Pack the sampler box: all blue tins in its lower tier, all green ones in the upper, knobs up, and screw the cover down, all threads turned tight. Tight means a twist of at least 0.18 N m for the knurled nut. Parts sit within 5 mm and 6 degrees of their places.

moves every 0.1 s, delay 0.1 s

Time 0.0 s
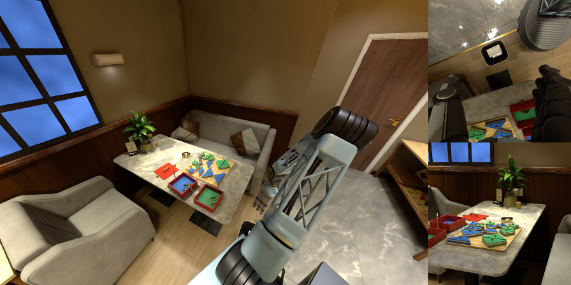C533 R594717404500600500420500439152t500408676i530590678m500590678r470590678e598548346

hold
Ri500503499r500503499
Ri500513494r500513494
Ri500520490r500520490
Ri500528483r500528483
Ri500522485r500522485
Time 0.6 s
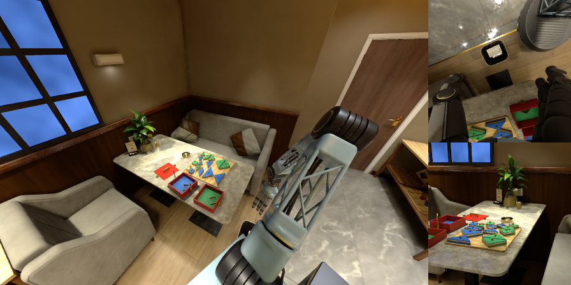C533 R594717404500600500420500439152t500408676i530606671m500590678r470606671e598548346

Ri500512491r500512491
Ri500506495r500506495
Ri500503497r500503497
hold
Ri500502498r500502498 B502500500
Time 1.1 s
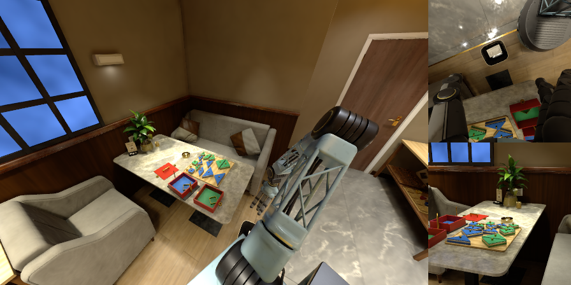C533 R594717404500600500420500439152t500407676i530623659m500590678r470623659e598548346

Ri500504496r500504496 B509500500
B519500500
B528500500
B537500500
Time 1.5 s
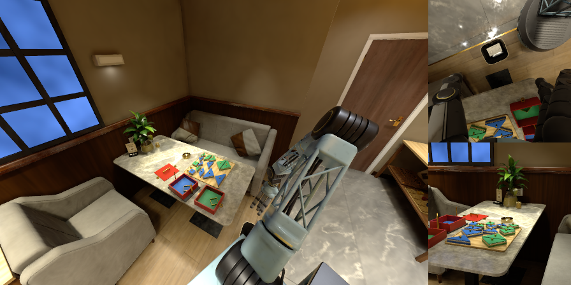C532 R594717404500600500420500439152t500407676i530622660m500590678r470622660e599548345

B545500500
B553500500
B559500500
B565500500
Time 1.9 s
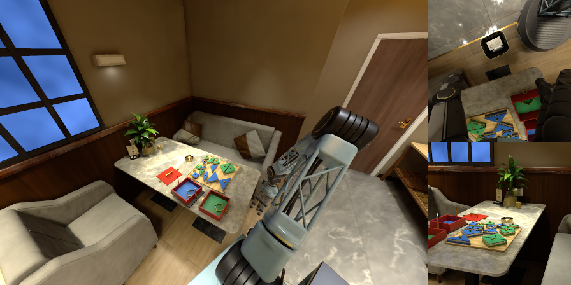C532 R594717404500600500420500439152t500407676i530622660m500590678r470622660e598548346

B569500499
B572500499
B573500500
B573500500
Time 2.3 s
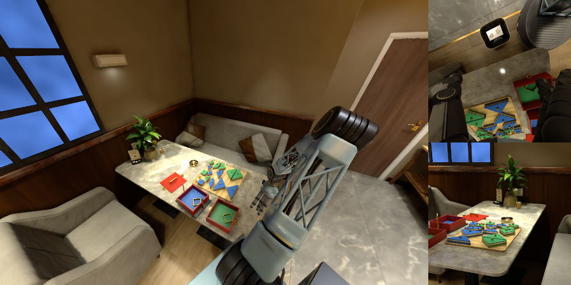C533 R594717404500600500420500439152t500407676i530622660m500590678r470622660e600548343

B572500500
B570500500
B567500500
B562500500
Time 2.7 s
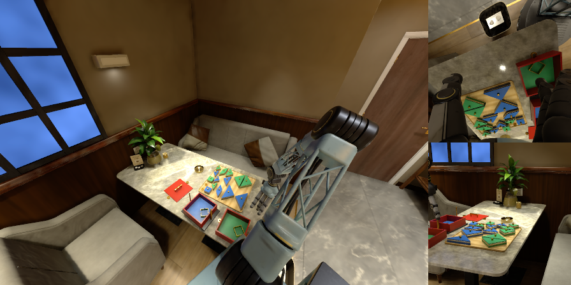C533 R594717404500600500420500439152t500407676i530622660m500590678r470622660e600548343

B555500500
B548500500
B540500500
B532500500
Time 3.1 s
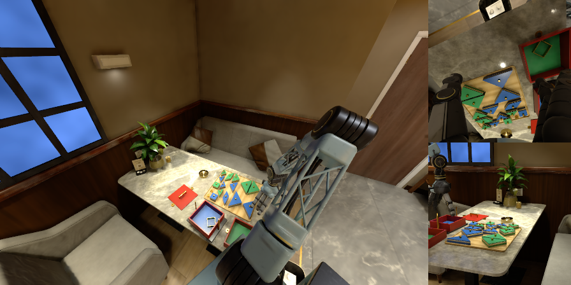C533 R594717404500600500420500439152t500407676i530622660m500590678r470622660e598548346

B523500500
B513500500
hold
hold
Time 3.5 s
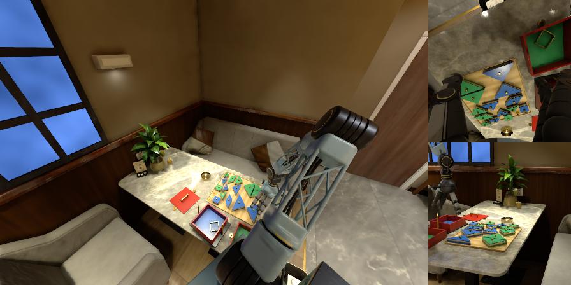C533 R594717403500600500420500439152t500407676i530622660m500590678r470622660e598548345

hold
hold
R496498504500504500500
R493496509500510500500
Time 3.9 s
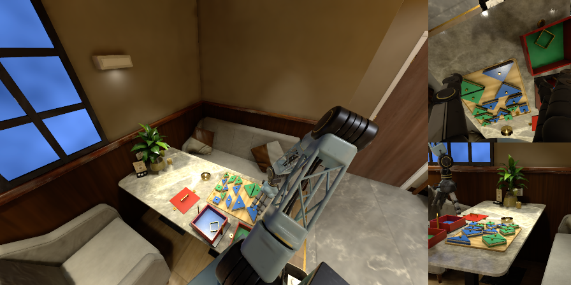C533 R594717404500600500420500440152t500407676i530622660m500590678r470622660e598548346

R486492518500519500500
R478489526500528500500
R470484534500538500500
R465480540500545500500
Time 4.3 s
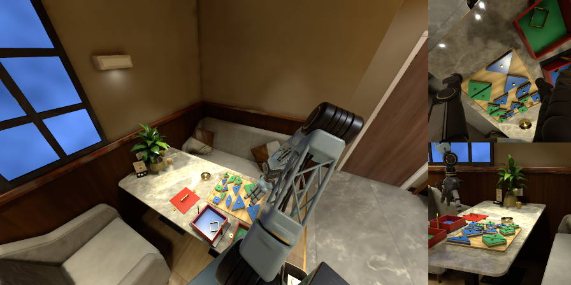C533 R587713412500600500405500468152t500407676i530622660m500590678r470622660e591546351

R462478543500548500500
R461479544500549500500
R462480544500549500500
R463480544500548500500
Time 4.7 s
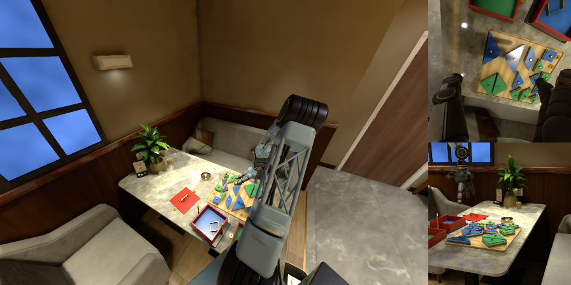C533 R571705430500600500407500537152t500407676i530622660m500590678r470622660e573542360

R465480543500547500500
R465481543500547500500
R465481542500546500500
R465481541500545500500e461505515
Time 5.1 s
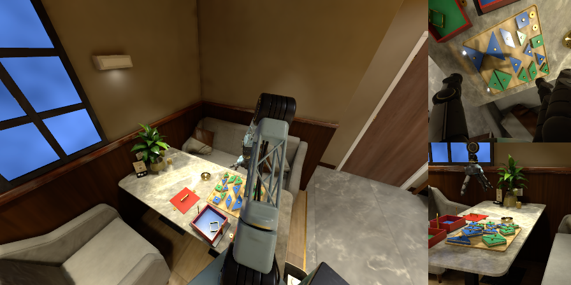C533 R556697448500600500452500588152t500407676i530622660m500590678r470622660e553542369

R465480541500545500500e462507514
R466480541501544500500e462509514
R468481540501542499500e464510514
R472484534500537499500e469511513
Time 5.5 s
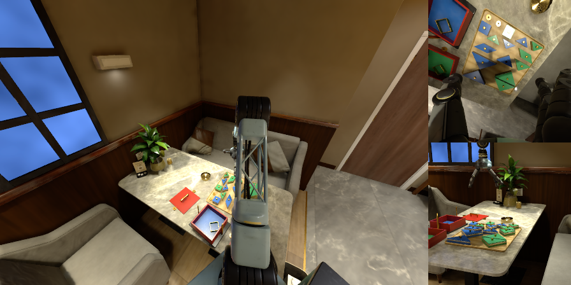C533 R542688465500600500515500599152t500407676i530622660m500590678r470622660e537545375

R478487527500529500500e475510510
R485492518501519500500
R491495510501511500500
R496498503
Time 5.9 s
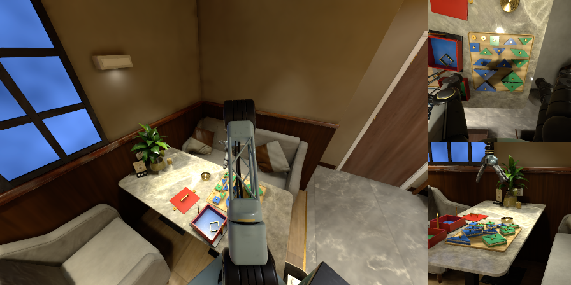C533 R534684475500600500551500586152t500407676i530622660m500590678r470622660e526549379

hold
hold
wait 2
R500501500
R500506500e501506500
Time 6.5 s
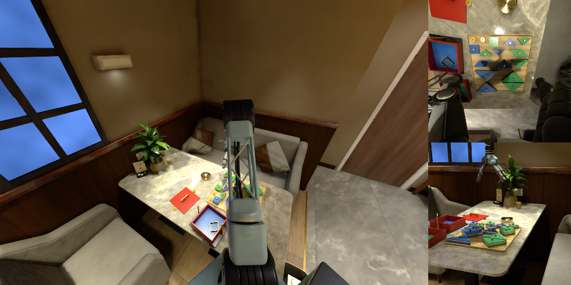C533 R533684475500600500552500585152t500407676i530622660m500590678r470622660e525549380

R500514500e501514500
R500522500e500521500
R500527500e500524502
R500525500e500523501
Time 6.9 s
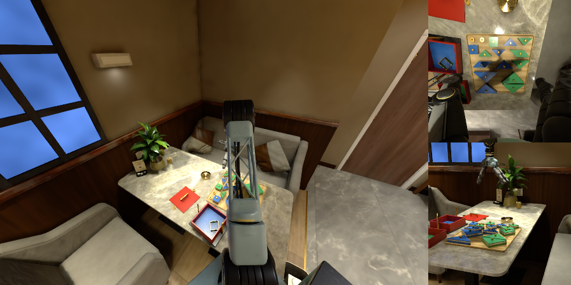C533 R533684476500600500552500585152t500407676i530622660m500590678r470622660e525550380

R500523499e500522500
R500522499e500522500
R500521500e500522500
R500521500e500521500
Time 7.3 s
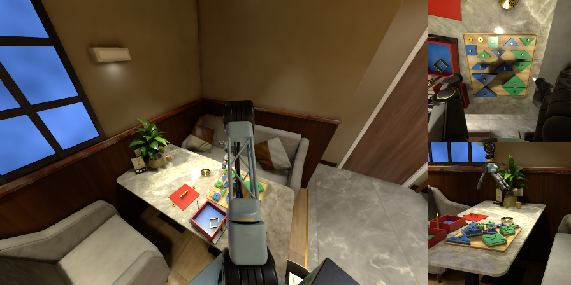C533 R533685475500600500552500585152t500407676i530622660m500590678r470622660e525550380

R500520500e500521500
R500521500e500521500
R500519500e500520499
R500515500e500518497
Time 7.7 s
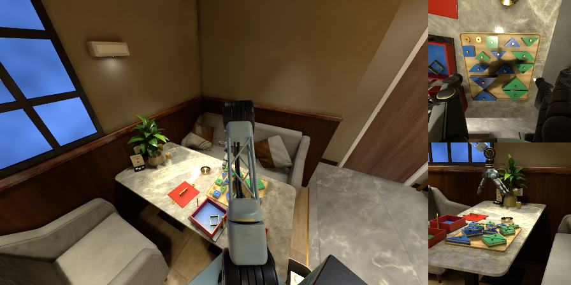C533 R533685476500600500552500585152t500407676i530622660m500590678r470622660e525550380

Re500511497
hold
R500499500
hold
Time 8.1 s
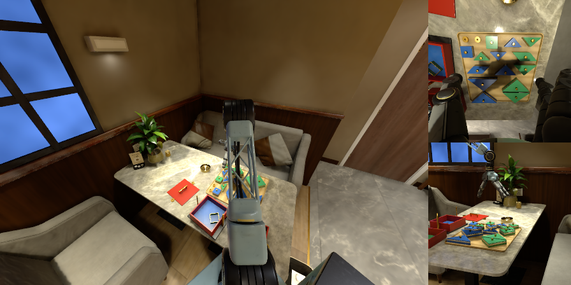C533 R533683476500600500552500585152t500407676i530622660m500590678r470622660e526549379

hold
R496504496500499500500t500501500i500503497m500499500r500503497
R491510491500497500500t500505500m500495500
R483520481500495500500t500508500m500492500
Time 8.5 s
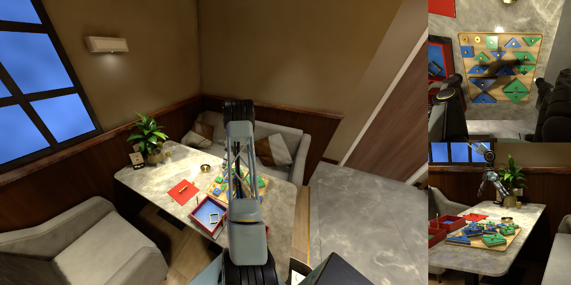C533 R533684475500600500552500585152t500408676i530622660m500590678r470622660e525549379

R477529473500492500500t500510500m500490500
R472536465500490500500t500510499m500490499
R469540462500490500500t500509499m500490499
R468540462500490500500t500507500m500490500
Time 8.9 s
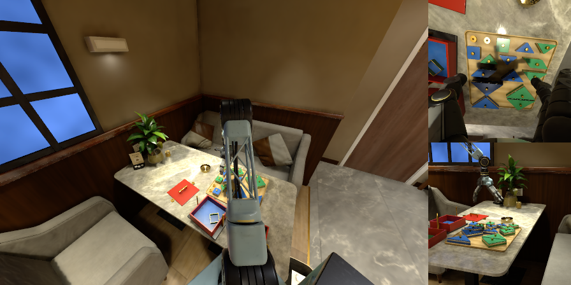C533 R524695465500600500543500590136t500419676i530621660m500578678r470621660e522548378

R468539464500490500500t500506500m500490500
R471541466500490500500t500506500m500489500
R477543471500492500500t500507500m500489500
R485539480500495500500t500508500m500489500
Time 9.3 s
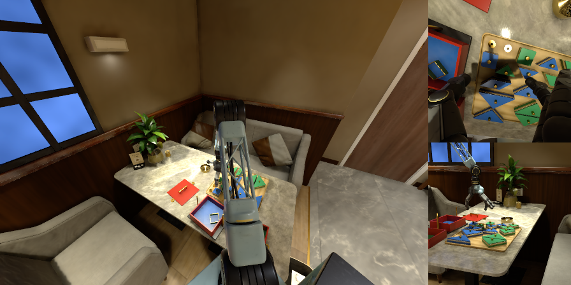C533 R512712450500600500529500596116t500427676i530621660m500565678r470621660e516550380

R493531490500497501500t500508499m500489500
R497519496t500509499m500488500
R499509499t500509500m500488500
R500503500t500509500m500488500
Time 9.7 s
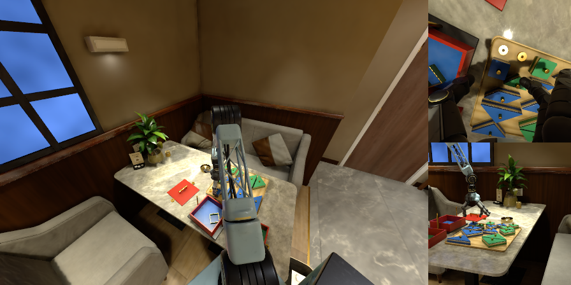C533 R508724444500600500524500597096t500434676i530621660m500554678r470621660e514556384

R500502499t500509500m500488500
Rt500509500m500488500
Rt500509500m500488500
R500500500t500510500m500488500
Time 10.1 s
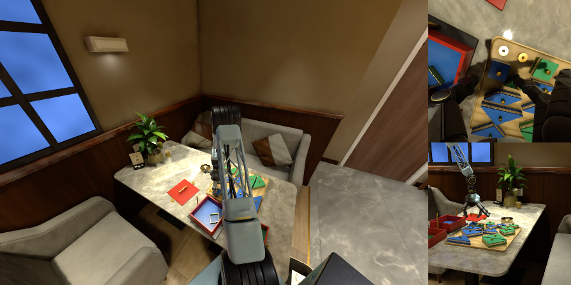C533 R507726444500600500524500597069t500445676i530621660m500538678r470621660e514557385

Rt500511500m500489500
Rt500512500m500495500
Rt500512500m500496500
Rt500512500
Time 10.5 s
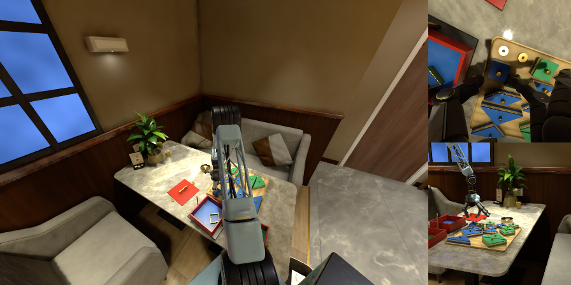C533 R507726444500600500524500597045t500457676i530621660m500525678r470621660e514557385

Rt500512500
Rt500512500m500498500
R501500500500501499500t500502500m500497500
R501501500t500506498i500502499m500486496r500502499
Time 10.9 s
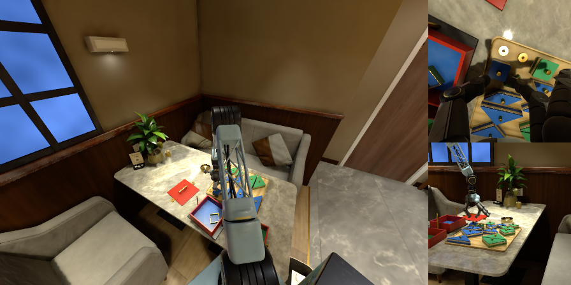C533 R507726444500600500524500597030t500470676i530621660m500523678r470621660e514557385

R500502500t500502500i500504497m500498500r500504497
R499502499t500505500
R500502499
Rt500502499m500497499
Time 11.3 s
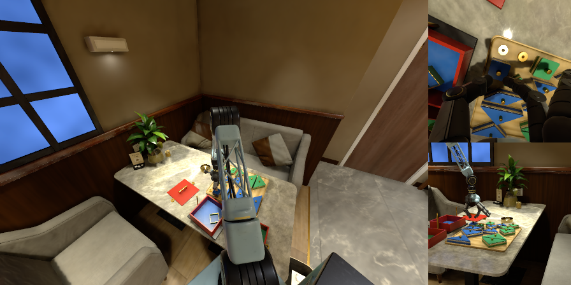C533 R508727444500600500525500597020t500474675i530624658m500518677r470624658e513558385

R500502500t500508497i500498502m500485494r500498502
Rt500499500i500502498m500501500r500502498
R500502500t500500501m500506502
hold
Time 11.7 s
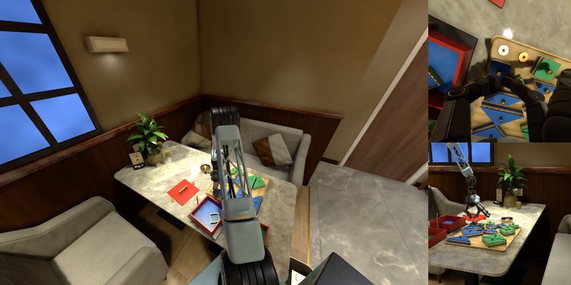C533 R508728444500600500525500597008t500479674i530622659m500511675r470622659e513558385

R501502500i500503497
R500504500r500503497
R500511499
R500517499
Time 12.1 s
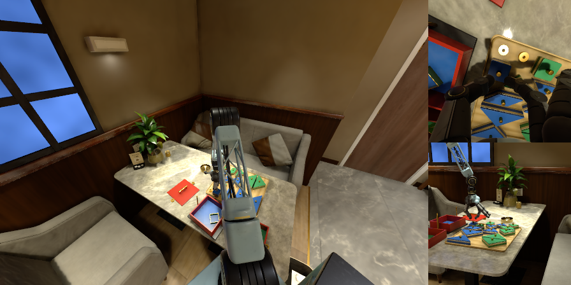C533 R508729444500600500525500597020t500477676i530623659m500520678r470623659e513559386

R501518500
R501514501500501500500
R501509500
R500507500500500500500
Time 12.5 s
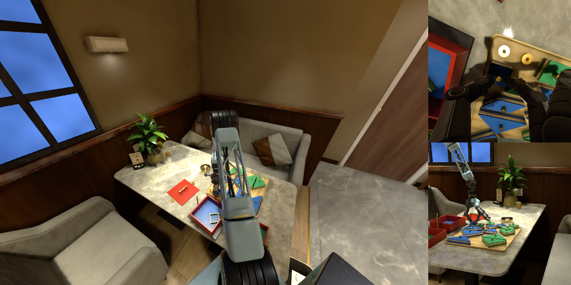C533 R508734444501600500525500597020t500477676i530622659m500520678r470622659e513564389

R500504500
R500505500
hold
Rt500500501
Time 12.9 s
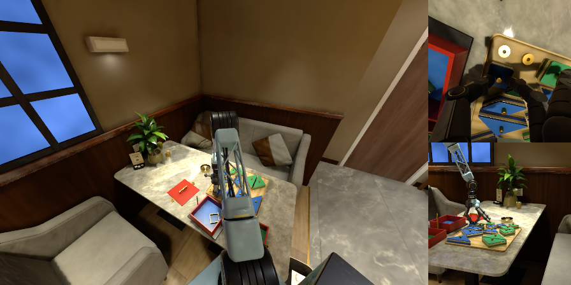C532 R508736444500600499525501597019t500478675i530622659m500520678r470622659e513565390

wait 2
R500503500t500502501i500502498m500498501r500502498
R500501500t500503500m500495499
R500502500t500507498i500498501m500489497r500498501
R500503500t500511496i500494505m500485494r500494505
Ri500492506r500492506
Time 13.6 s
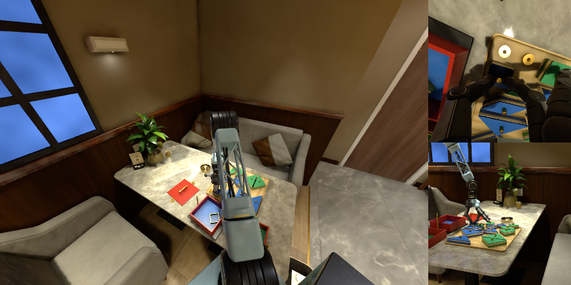C533 R508736444500600499525501597013t500480676i530620661m500516677r470620661e513565390

R500503500i500494505m500489496r500494505
R500502500i500496503r500496503
Rt500507498i500498501r500498501
Ri500498501r500498501
R500501500
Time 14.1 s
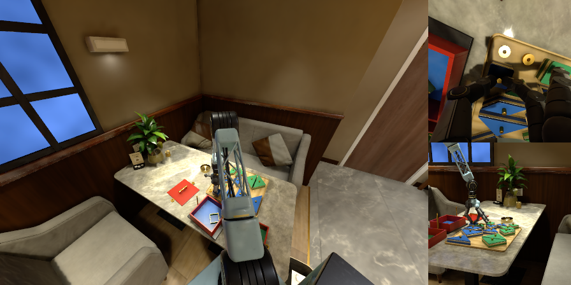C533 R508736444500600499525501597008t500482674i530610669m500514676r470610669e513565390

R499500500i500496502r500496502
Ri500495503r500495503
R500499500i500495503m500489496r500495503
R500497500i500495503r500495503
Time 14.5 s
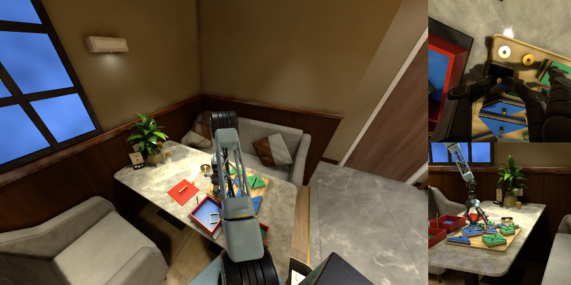C533 R508736444500600499525500597008t500482675i530604672m500514677r470604672e513565389

R500495500
R500490500
R500480499
R499467496500499500500
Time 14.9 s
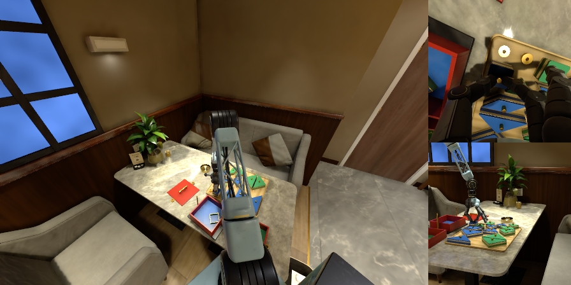C533 R508733444500600500525500597008t500482675i530601674m500514677r470601674e513563388

R498452486500495500500
R497444473500491500500
R497448458500486500500
R497459446499482500500
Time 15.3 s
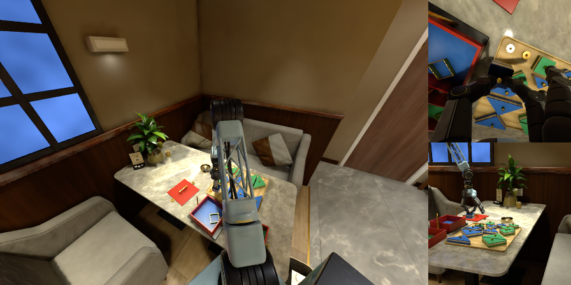C533 R507713436500600501517499599008t500482675i530601674m500514677r470601674e514548378

R496469439499479500500
R495473436499478500500
R496476435499478500500
R496481437498479500500
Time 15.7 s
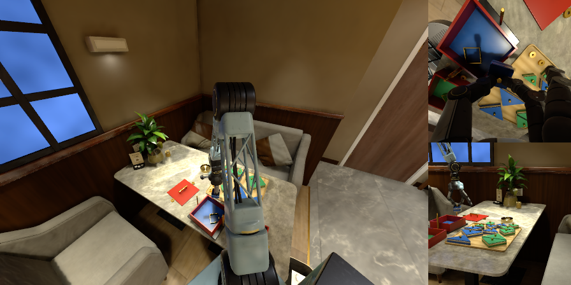C533 R506702415500600501491499600008t500482675i530601674m500514677r470601674e517531359

R498496444498481500500
R498512454498485500500
R499526472498490500500
R499529487
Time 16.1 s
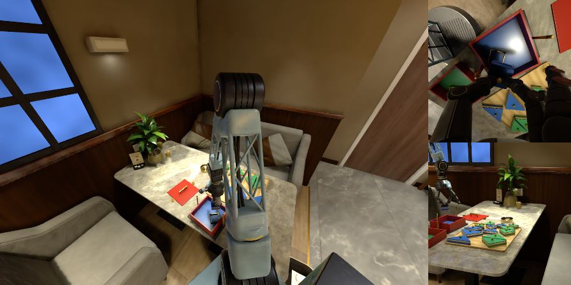C532 R505701390500600500463500593008t500482675i530601674m500514677r470601674e518523349

R499522496
R500511499500500500500
R500504499
hold
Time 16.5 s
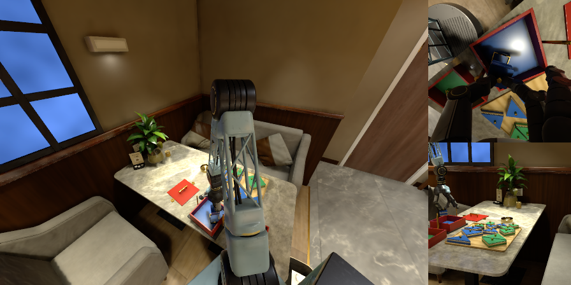C533 R504708388500600500461500592008t500482675i530601674m500514677r470601674e516528356

hold
hold
R497507500
R496514500
R497518500
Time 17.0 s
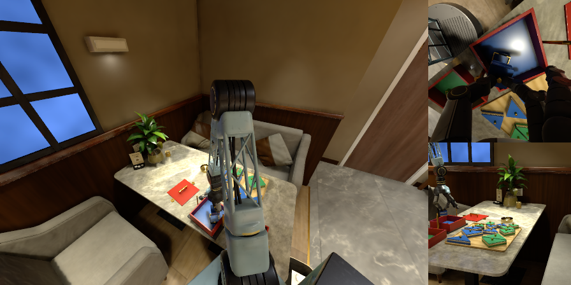C532 R504709388500600500461500592008t500482675i530601674m500514677r470601674e515529357

R499517499
R501512499
R500507500
R500503500
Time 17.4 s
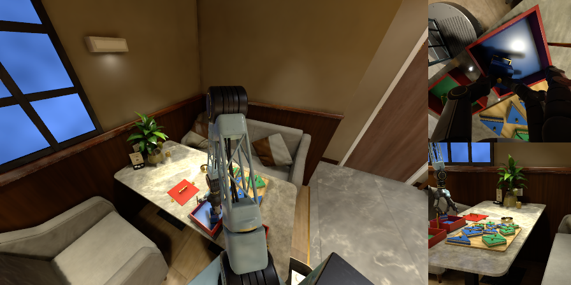C533 R503716388500600500461500592008t500482675i530601674m500514677r470601674e512534363

hold
R500500500
R500500500
hold
hold
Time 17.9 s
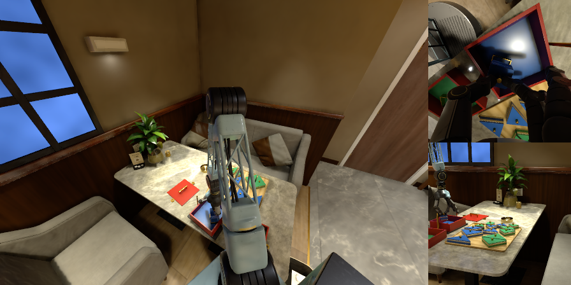C533 R503717388500600500461500592008t500482675i530601674m500514677r470601674e512535364

R500502501m500488495
R501505501500500499500
R501510500499500498500
R500514499498500497500
R499515500497500496500
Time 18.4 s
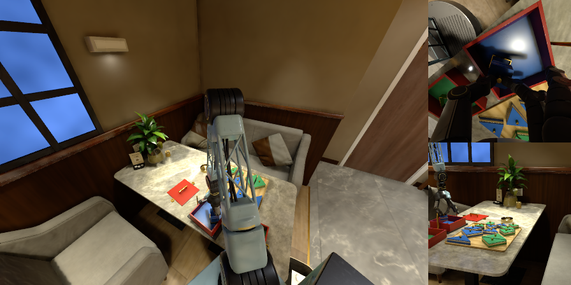C533 R503719388501600499461501592008t500482675i530601674m500514677r470601674e510537366

R498513502497500495500
R498509501498500496500
R498506500499500498500
R500504500
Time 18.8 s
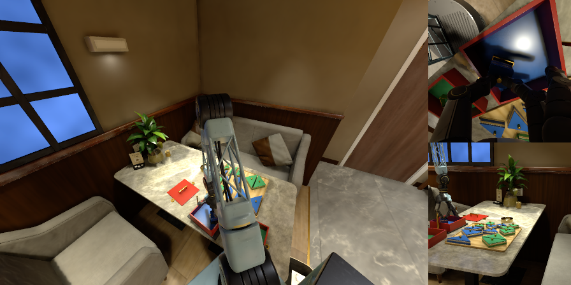C533 R503725388507600495461507592008t500482675i530601674m500513677r470601674e502542369

hold
hold
R500500500
hold
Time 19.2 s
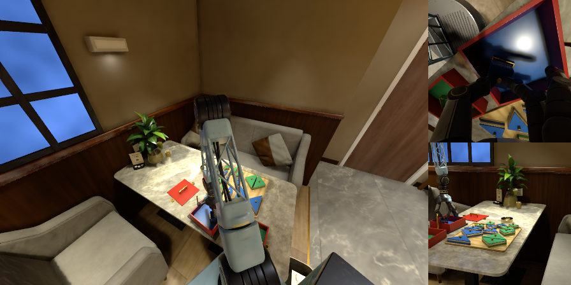C533 R503726388507600495461507592008t500482675i530601674m500513677r470601674e501543370

hold
R500501500
R501502500
R500503500
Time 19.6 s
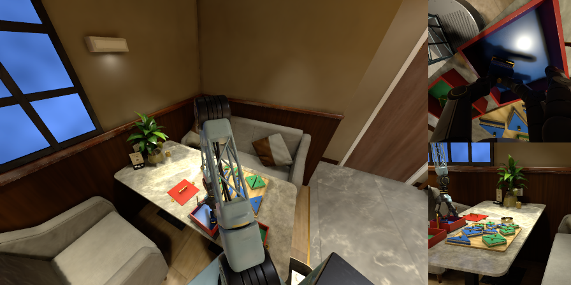C533 R503726388507600495461507592008t500482675i530601674m500513677r470601674e501543370

R500503500
R498502501
R497501502
R498501501501500501500
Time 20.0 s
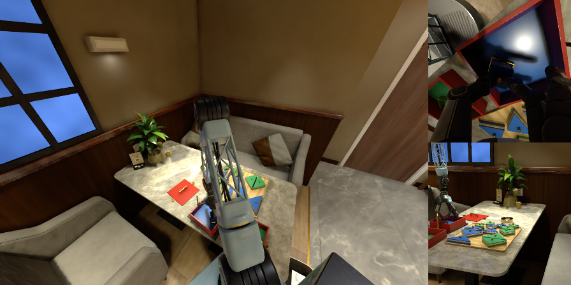C533 R503728389507600495461507592008t500482675i530601674m500513677r470601674e500544371

R500502500502500502500
R503503498502500504500
R503504498503500505500
R503504498503500504500
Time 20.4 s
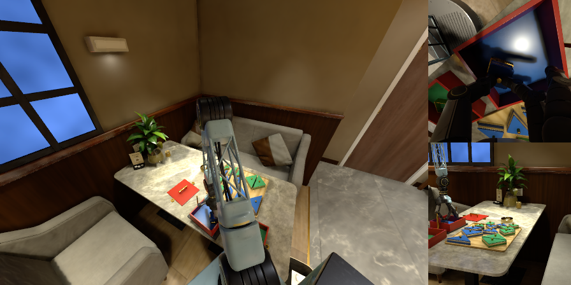C533 R503728389504600497461504592008t500482675i530601674m500513677r470601674e503545372

R502503499502500503500
R501502499
hold
hold
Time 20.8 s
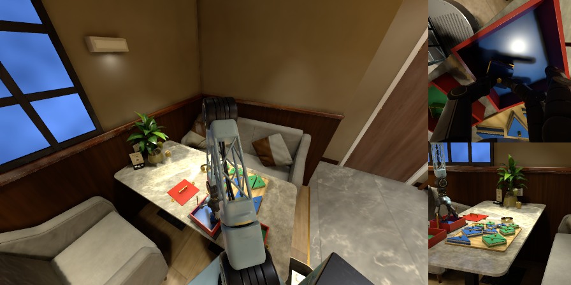C533 R503730388500600500461500592008t500482675i530601674m500513677r470601674e507546374

hold
R500502500
R500506500
R500507500
